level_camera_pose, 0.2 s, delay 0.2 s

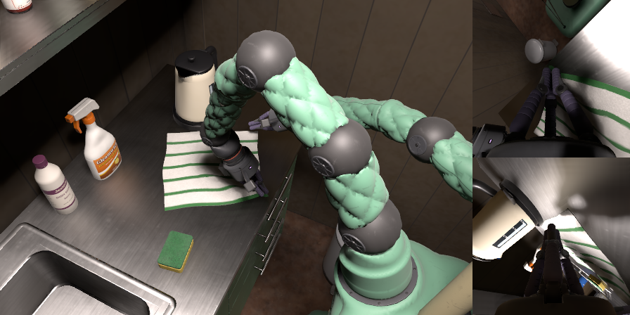R 59 904 887, -75 59 29, 55 81 -22, 2. L 78 905 631, 52 84 -15, -64 27 -72, 4. Camera 1857, 0 77 64, 100 0 0
R515726472425559529555581478002 L519726408552584485436527428004

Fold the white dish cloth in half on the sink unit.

R521719465428560535554580473000 L520720401551584481430527434001
